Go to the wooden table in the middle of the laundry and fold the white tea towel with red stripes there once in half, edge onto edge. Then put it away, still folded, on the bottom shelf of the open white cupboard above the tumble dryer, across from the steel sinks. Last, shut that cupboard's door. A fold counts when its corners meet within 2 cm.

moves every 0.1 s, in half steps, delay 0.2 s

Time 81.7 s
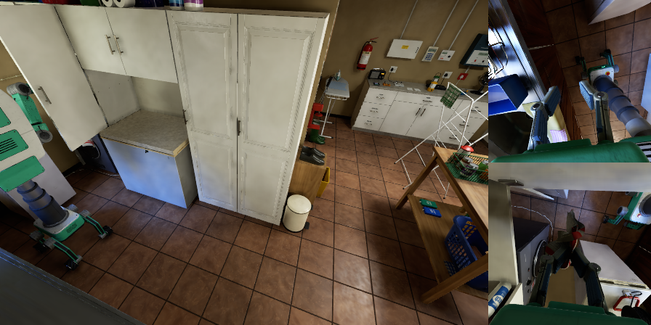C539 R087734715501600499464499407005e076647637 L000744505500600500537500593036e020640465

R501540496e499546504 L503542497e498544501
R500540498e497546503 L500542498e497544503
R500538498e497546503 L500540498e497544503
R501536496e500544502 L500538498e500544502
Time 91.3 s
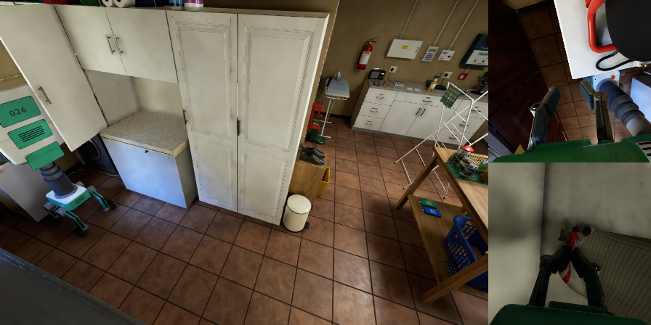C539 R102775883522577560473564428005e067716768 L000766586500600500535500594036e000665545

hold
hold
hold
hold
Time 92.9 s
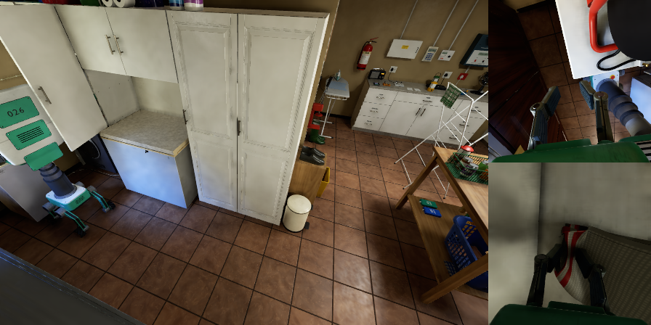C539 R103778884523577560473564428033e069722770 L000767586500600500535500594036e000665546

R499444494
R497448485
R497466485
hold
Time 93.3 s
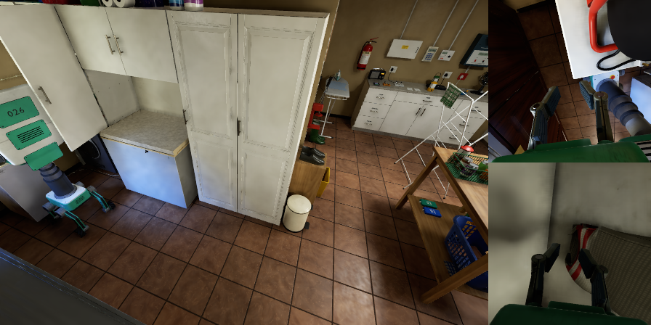C539 R103770885522577560473564428035e070721770 L000767586500600500535500594036e000665546

hold
hold
R482504496515500495483
R465510494529500488466
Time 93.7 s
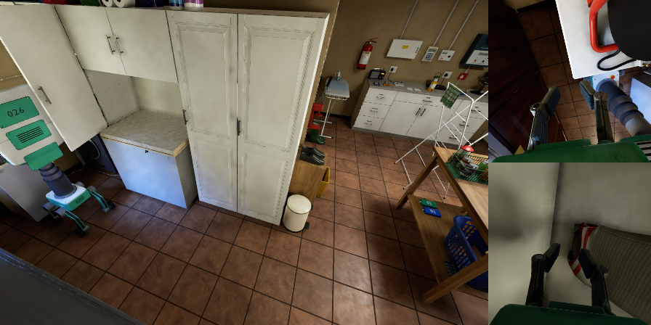C539 R103767884523577560473564428035e069718769 L000767586500600500535500594036e000665546

R453512491538500486500
R457512490536500486500
R475508492523500491500
R491500496
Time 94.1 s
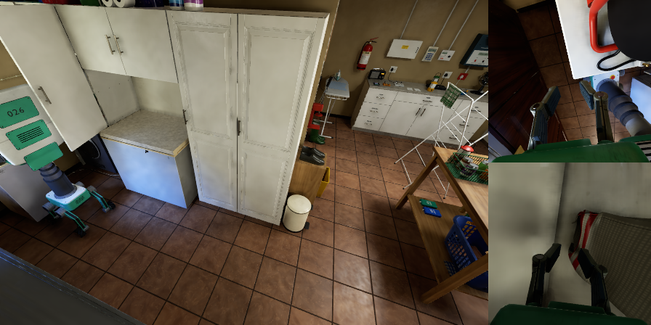C539 R096770883527561574478579443024e060711765 L000767586500600500535500594036e000665546

hold
hold
hold
hold
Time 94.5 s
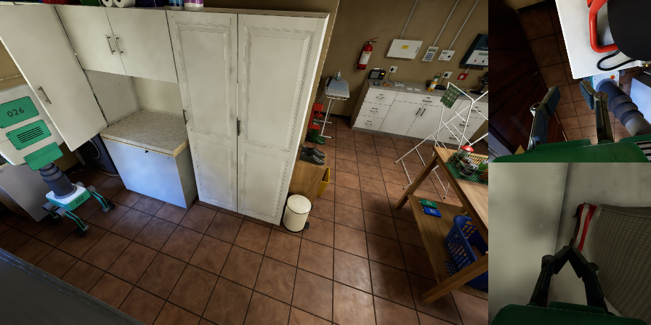C539 R093771883529556578480583448000e055709764 L000767586500600500535500594036e000665546

hold
hold
R503494497
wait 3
R503506495
R508516492
R512528491
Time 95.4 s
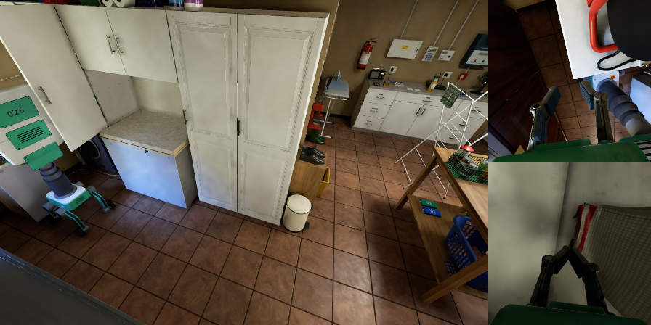C539 R094771882529556578480583448000e055709764 L000767586500600500535500594036e000665546

R514532495498498500500
R516528504
R515518516500500500500
R515510522
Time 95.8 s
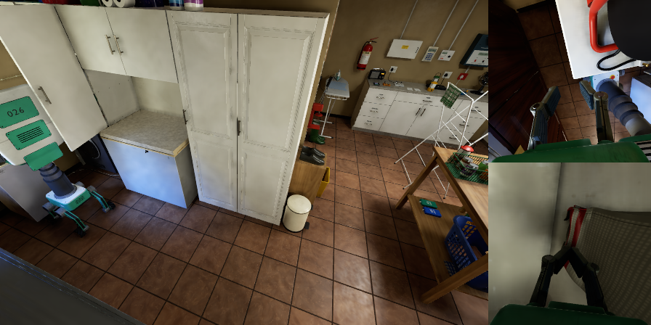C539 R096777882529556578481583447000e057711765 L000767586500600500535500594036e000665546

R514502526
R514498526
R516496526
R514494526
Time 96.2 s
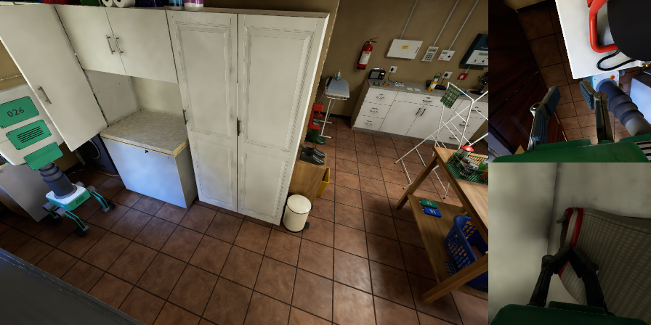C539 R098780886529556577481583447000e060717768 L000767586500600500535500594036e000665546

R514494526
R514496526
R514498526
R513496522
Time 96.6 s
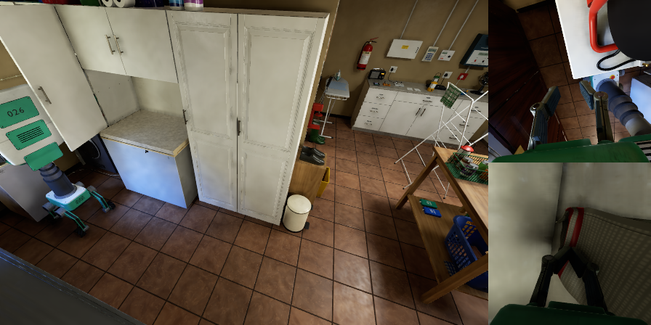C539 R101780893529556577481583447000e064726771 L000767586500600500535500594036e000665546

R511494513
R505494503
hold
R499494496
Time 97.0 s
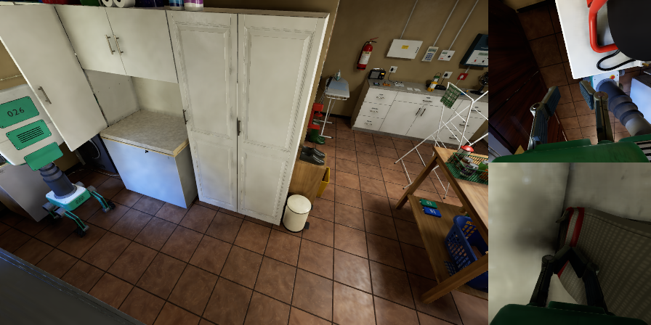C539 R104780898529556577481583447000e069737774 L000767586500600500535500594036e000665546

hold
hold
hold
hold
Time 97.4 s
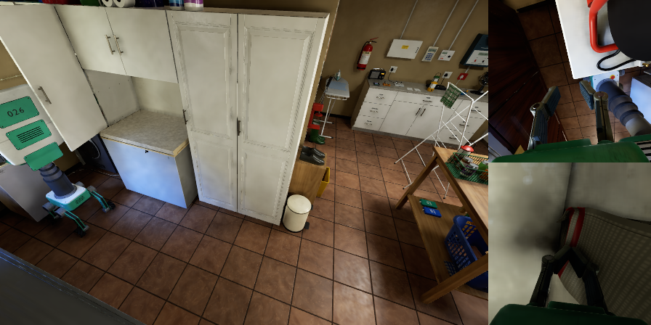C539 R104780899529556577481583447000e070738774 L000767586500600500535500594036e000665546

R500494492
R498494489
hold
hold
hold
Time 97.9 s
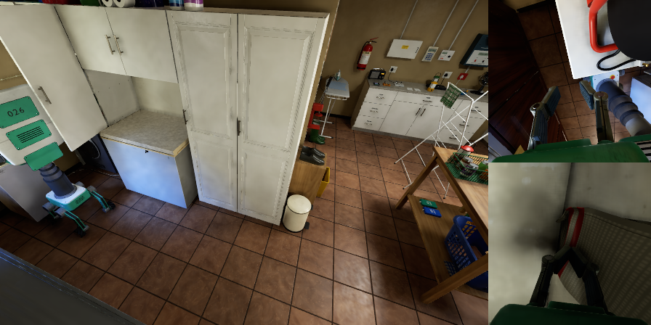C539 R104780898529556578481583447000e069737774 L000767586500600500535500594036e000665546

R505482489
R508464483
R514454483
R520458486
